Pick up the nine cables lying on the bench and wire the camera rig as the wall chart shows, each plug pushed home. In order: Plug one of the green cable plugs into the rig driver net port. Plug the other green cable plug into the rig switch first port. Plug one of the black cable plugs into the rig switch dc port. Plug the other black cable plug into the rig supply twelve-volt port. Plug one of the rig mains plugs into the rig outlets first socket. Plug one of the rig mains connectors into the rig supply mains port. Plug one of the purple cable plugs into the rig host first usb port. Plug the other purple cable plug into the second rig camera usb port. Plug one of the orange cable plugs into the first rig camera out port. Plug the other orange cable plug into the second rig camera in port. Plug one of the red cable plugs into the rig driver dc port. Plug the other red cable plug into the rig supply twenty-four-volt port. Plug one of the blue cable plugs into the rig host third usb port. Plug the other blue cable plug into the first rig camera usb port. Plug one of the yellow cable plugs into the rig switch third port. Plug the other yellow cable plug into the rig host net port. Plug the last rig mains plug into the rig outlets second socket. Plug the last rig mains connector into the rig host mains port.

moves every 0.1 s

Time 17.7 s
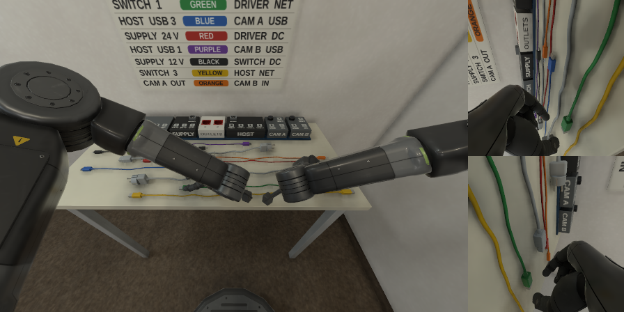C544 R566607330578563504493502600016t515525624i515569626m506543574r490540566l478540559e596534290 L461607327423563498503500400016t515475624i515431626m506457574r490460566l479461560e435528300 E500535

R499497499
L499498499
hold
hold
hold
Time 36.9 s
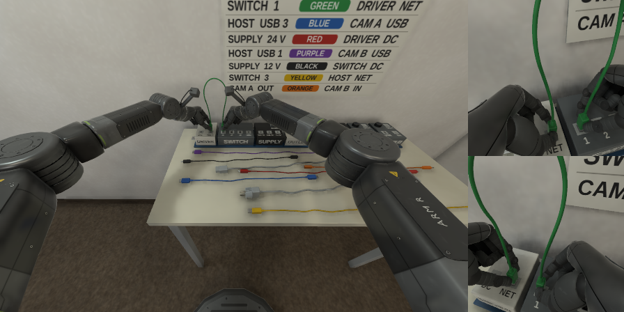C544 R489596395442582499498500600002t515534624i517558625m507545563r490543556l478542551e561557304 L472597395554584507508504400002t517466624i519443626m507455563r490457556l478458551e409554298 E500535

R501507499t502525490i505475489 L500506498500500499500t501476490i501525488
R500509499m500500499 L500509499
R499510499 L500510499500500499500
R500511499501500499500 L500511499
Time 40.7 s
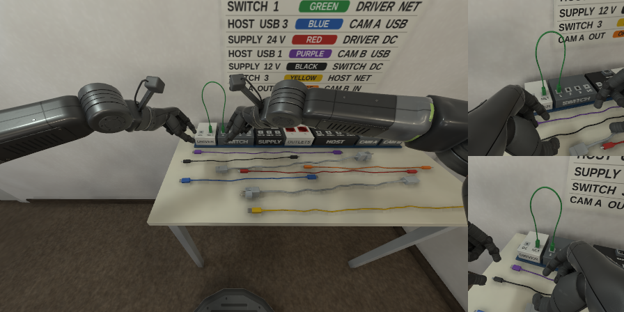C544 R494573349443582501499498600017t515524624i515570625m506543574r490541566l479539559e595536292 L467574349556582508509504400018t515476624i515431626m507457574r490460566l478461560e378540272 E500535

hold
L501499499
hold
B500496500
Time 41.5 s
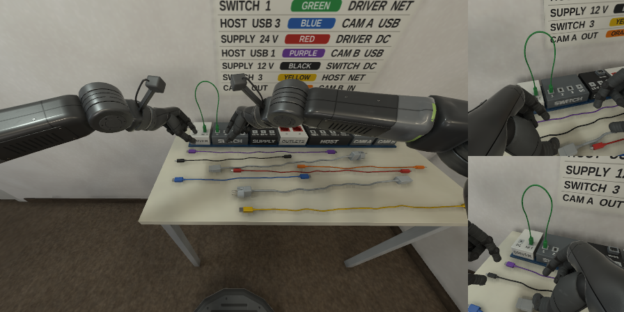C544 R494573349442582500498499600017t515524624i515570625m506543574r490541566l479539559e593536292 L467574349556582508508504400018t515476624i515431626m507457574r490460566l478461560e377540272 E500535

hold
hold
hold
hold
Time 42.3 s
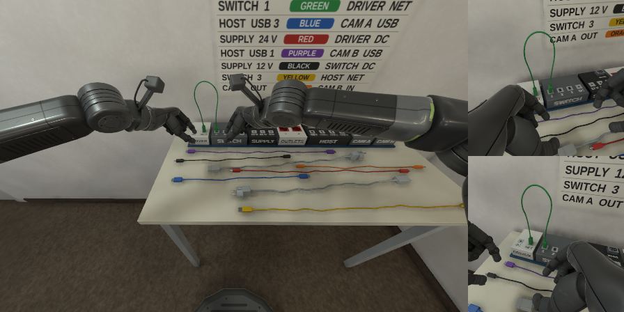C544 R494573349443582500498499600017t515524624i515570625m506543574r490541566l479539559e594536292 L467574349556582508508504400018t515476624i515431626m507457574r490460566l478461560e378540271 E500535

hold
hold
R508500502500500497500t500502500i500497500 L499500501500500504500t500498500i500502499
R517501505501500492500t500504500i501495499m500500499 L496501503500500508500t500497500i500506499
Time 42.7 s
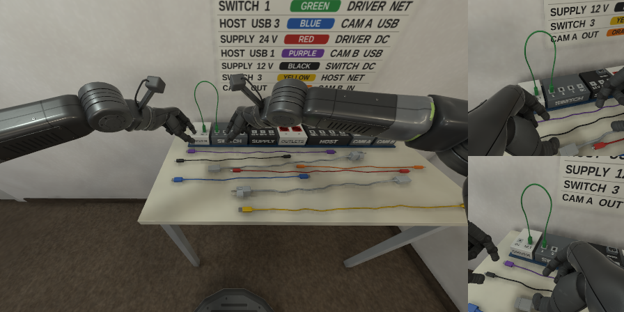C544 R496574350445583500498499600016t515525624i515569626m506543574r490541566l479539559e595535292 L466575349554584507508504400016t515475624i516432625m507457574r490460566l478461560e379540272 E500535

R529503510501499486500t500501500i500498500m499500500 L493503506499500514500t500499501i500502500
R538506512501499482500t500503499i500496499 L491505508499500518500t500498500i500503500
R544507515501499480500t501508498i501491498m500500498r500500498l500501498e505490494 L489506508499501521500t499500500i500498500
R546508515501499479500t500501500i500499500m501500500r500499500l500501500e504489494 L487506509499501521500
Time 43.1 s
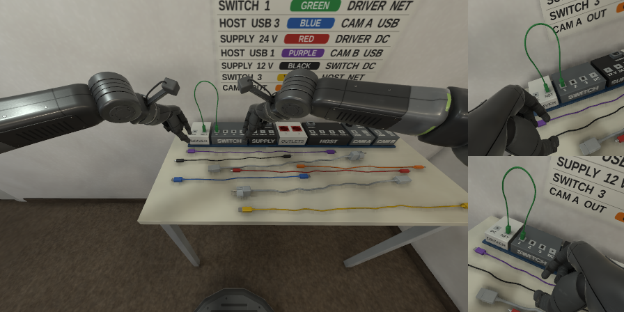C544 R511576355466594501497498600006t516531623i516562624m506543573r490541565l479539558e597532290 L461577352533594506506504400013t515474624i516434625m507457574r490460566l478461560e383536275 E500535

R546507515501499478500t500503500i500497500m500500499r500500499l500500499 L487507509499501522500
R545507513501499478500t499495501i499506501m500500502r500500501l500500501 L488507509499500522500
R544508512501499478500t499496501 L489509509499500522500i499500500e520486514
R541509512501499478500l500500501 L489510509498500522500
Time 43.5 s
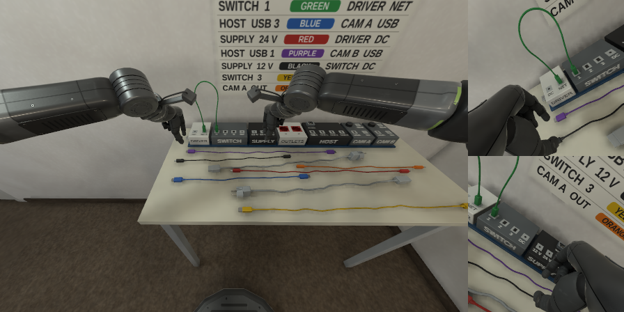C544 R529581360494600501494498600012t515527624i515566625m506543574r490540566l479539559e598530288 L455582356505600504505504400015t515474624i515433625m507457574r490460566l478461560e389532280 E500535

R534509510501499478500 L490510509499501522500
R527511508501499478500 L492511507499501522500
R520512505502499478500e484493507 L494512505499501522500
R516513504502499478500e481492508 L496513503499500522500
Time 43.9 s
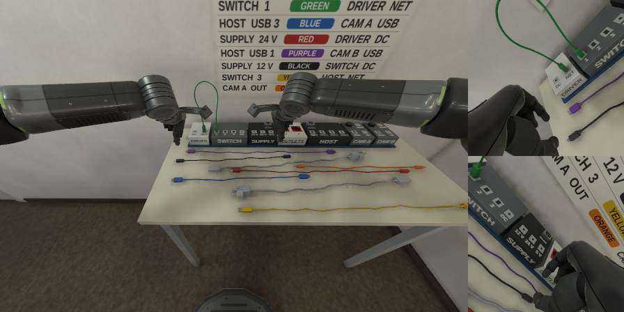C544 R540585363523597503492499600014t515526624i515567625m506543575r490540566l479539559e595528289 L451586359476597502502503400015t515474624i515433625m507457574r490460566l478461560e397528286 E500535

R514513503502498478500 L498514503499500522500
R514513503501498478500 L498514503499501522500
R514514503501499478500 L499515502498501521500
R515515504501499478500 L498515502499501521500e531500515
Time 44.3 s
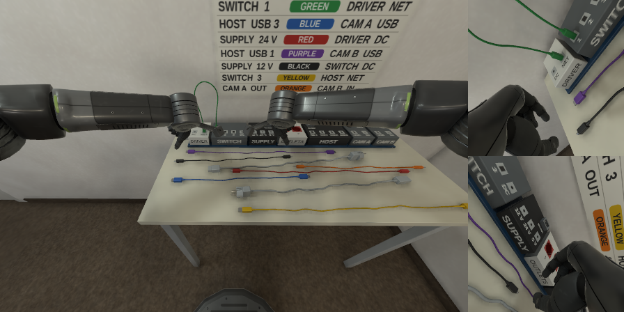C544 R546591365551586505490500600014t515526624i515567625m506543575r490540566l479539559e588526292 L449592360449586500501501400015t515474624i515433625m507457574r490460566l478461560e408528292 E500535

R514517504501499478500 L498516502499500521500
R513520503501499479500 L498518502499500521500
R508526502501499482500 L500524501499501518500
R504530502501499485500e482525514 L500530500499501515500
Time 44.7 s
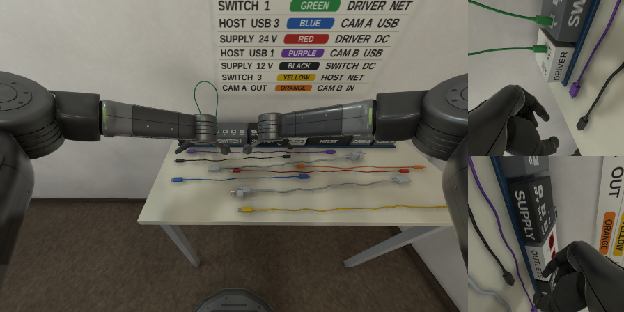C544 R551599367571570507489501599014t515526624i515567625m506543575r490540566l479539559e580529296 L447600361428570500500500400015t515474624i515433625m507457574r490460566l478461560e420530298 E500535

R500529501501499489500e485525512 L500529500500500511500
R499523499501499493500e488520509 L500522500500500508500
R499511499501500496500e493509504 L500511500
Re497506502
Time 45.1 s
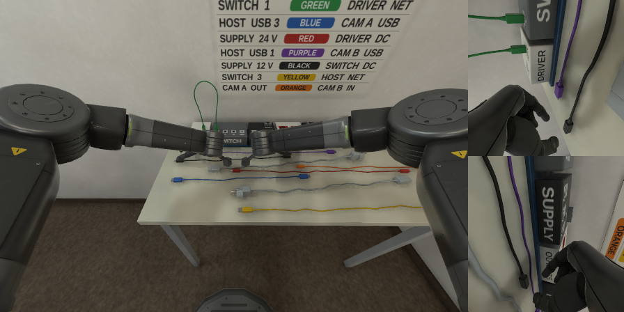C544 R551606367577563508488502599014t515526624i515567625m506543575r490540566l479539559e575536300 L447607361422563499500500400015t515474624i515433625m507457574r490460566l478461560e426535301 E500535

R499499499500500500500
hold
L500500499
hold
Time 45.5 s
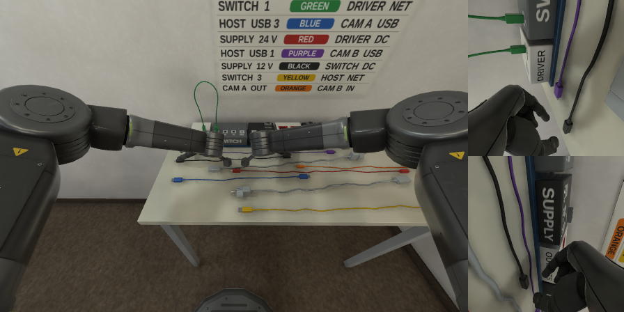C544 R551607367577563508488502599014t515526624i515567625m506543575r490540566l479539559e576537300 L447608362422563500500500400015t515474624i515433625m507457574r490460566l478461560e426536301 E500535

hold
L498499499
hold
hold
L500499500
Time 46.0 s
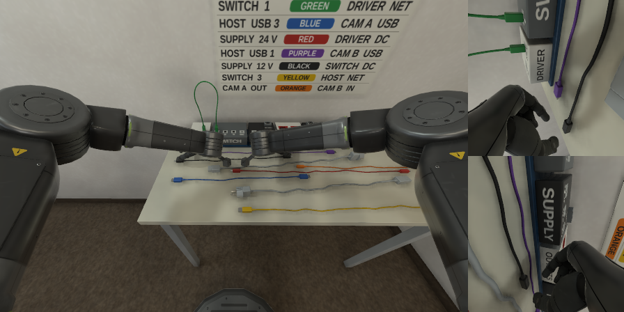C544 R551607367577563508488502599014t515526624i515567625m506543575r490540566l479539559e576537300 L446608362422563500500500400015t515474624i515433625m507457574r490460566l478461560e426536301 E500535

hold
hold
R500502500500501500500 L500502498500499500500
R501506500500502500500 L499506498
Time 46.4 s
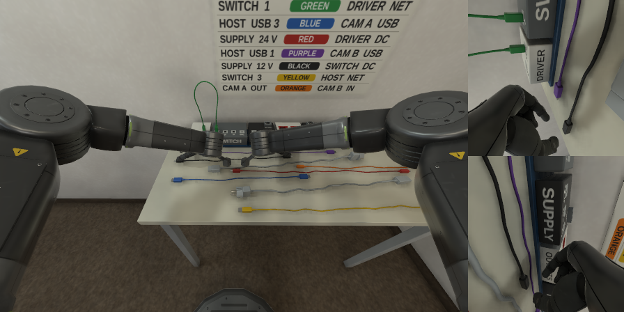C544 R551607367577563508489502599014t515526624i515567625m506543575r490540566l479539559e575537300 L446608362422563499501500400015t515474624i515433625m507457574r490460566l478461560e426536301 E500535

R500510500501503500500 L499510498500498500500
R500512499501503499500 L499513499501497500500
R500513499 L499513499e500516503
R501512500500501500500 L499512500e499517503
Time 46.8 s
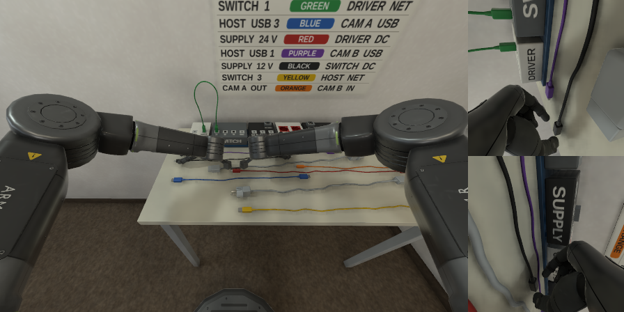C544 R551612367578563505492501600014t515526624i515567625m506543575r490540566l479539559e573541301 L446613361422563497504500400015t515474624i515433625m507457574r490460566l478461560e427540302 E500535

R501508500e502513502 L499508500e497513501
R500505499e503513501 L499505499
R501503498e504510500
hold
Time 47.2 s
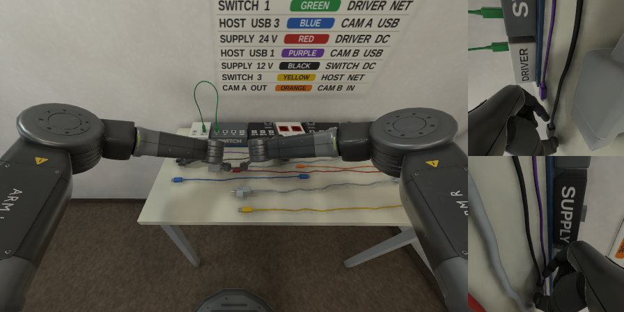C544 R551615368577563505493501600014t514526624i515567625m506543575r490540566l479539559e574545302 L446616362422563497504500400014t514474624i515433625m507457574r490460566l478461560e426543302 E500535

L500500499t501500500
Rt501500500
hold
Rt501505500i500497500 Lt501496500i500504500
hold
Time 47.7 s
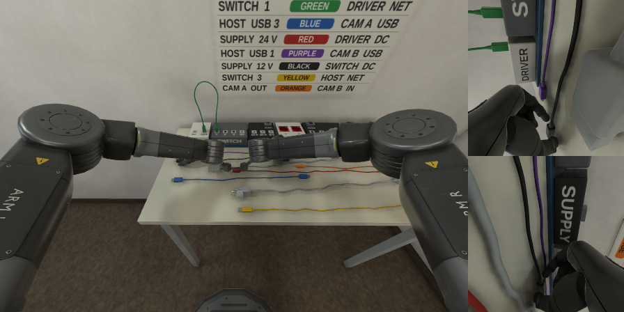C544 R552615368577563505493501600012t514528624i515566625m506543575r490540566l479539559e575545302 L446616362422563497504500400013t514473624i515433625m507457574r490460566l478461560e426543303 E500535

Ri500496500 Lt501496500i501505500
Rt501505500i500496500 Lt501496500i501506500
Ri500495500 Lt501496500i501506500
Rt501505500i501495500 Lt501496500i501507499
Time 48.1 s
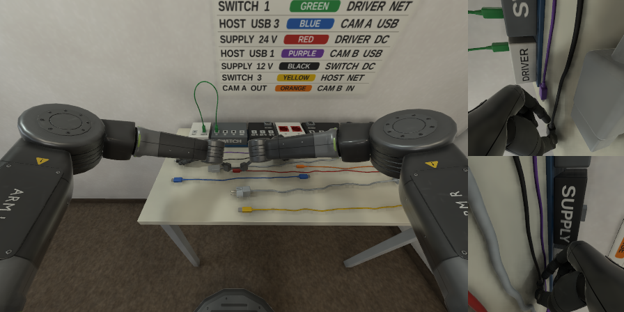C544 R552615368577563505493501600006t514532625i515564626m506543575r490540566l479539559e575545302 L446616362422563498504501400007t515469624i515437626m507457574r490460566l478461560e426543303 E500535

Rt501505500i501494500 Lt500496500i501508499
Rt501505500i501494500 Lt500496500i501508499
Rt501505500i501493500 Lt501496500
Ri501492499 Lt500496500i501507499
